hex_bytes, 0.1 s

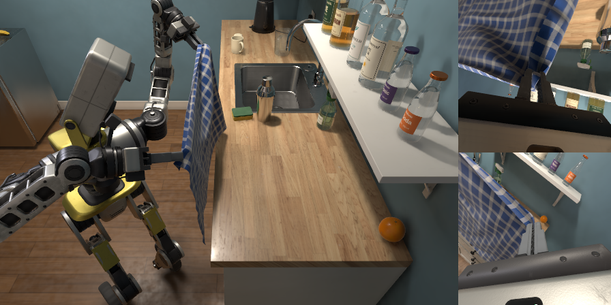R -118 469 496, 89 26 39, 45 -64 -62, 2. L -96 455 1033, 67 58 -47, 53 7 84, 12. Camera 1775, 0 68 74, 100 0 0

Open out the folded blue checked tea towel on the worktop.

800800800800800800FFF800800800800800800F15
